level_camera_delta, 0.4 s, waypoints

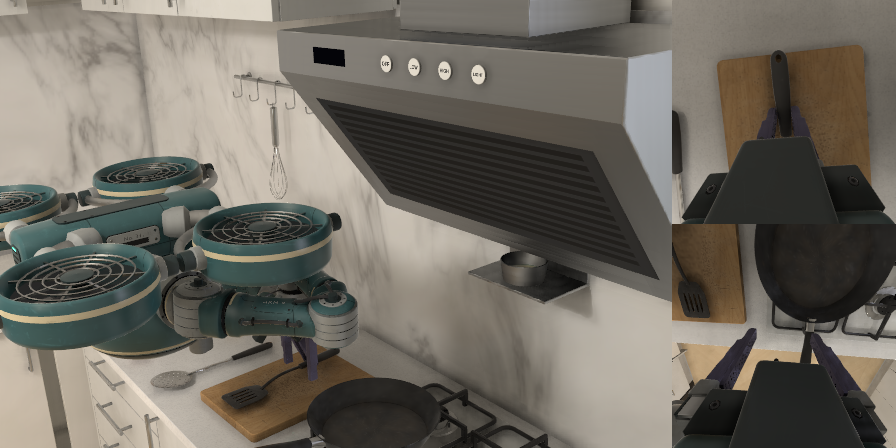R -114 776 1403, 0 100 0, 58 0 -82, 80. L -115 943 1730, 31 92 24, 60 0 -80, 21. Camera 1000, -2 32 95, 100 5 0

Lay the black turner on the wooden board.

R500500500 L500512498500500500480
